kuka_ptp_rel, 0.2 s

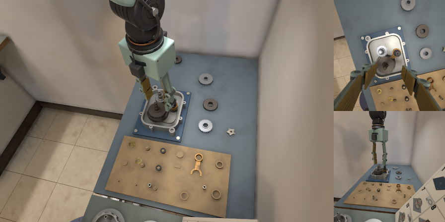R joints 30 34 118 1 28 -8, 606 -329 141, 0 0 -100, -38 -92 0, 74. Torso joints 155. Camera 213 -510 733, 50 20 -84, 23 -97 -10

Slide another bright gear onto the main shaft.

PTP_REL {A1 1.74, A2 0.61, A3 -1.51, A4 0.03, A5 0.95, A6 -8.75}
